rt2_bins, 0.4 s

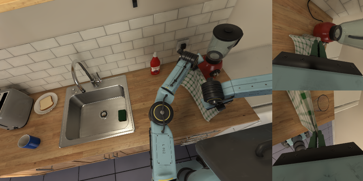R 347 -122 1145, 1 -50 -86, 0 -86 50, 6. L 630 -117 1143, 40 -50 -77, 0 -84 55, 4. Camera 145 257 1773, 53 1 -85, -18 -98 -13

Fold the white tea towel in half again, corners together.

0 128 133 113 129 127 128 245 128 133 113 128 128 128 255
